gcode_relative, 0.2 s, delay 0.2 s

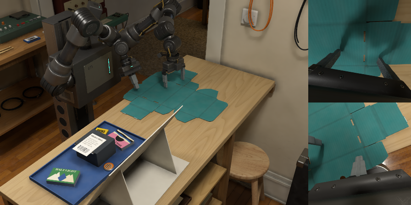R 369 18 884, 47 -9 -88, -19 -98 0, 0. L 495 183 876, 9 -2 -100, 27 96 0, 110. Base. Camera 1380 -1245 1879, -48 67 -56, 82 57 -1

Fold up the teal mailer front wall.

T1 G91 G1 X-19.8 Y3.0 Z-9.5 A0.1 B0.3 C3.2 S0.0
T2 G91 G1 X-0.5 Y0.0 Z-6.2
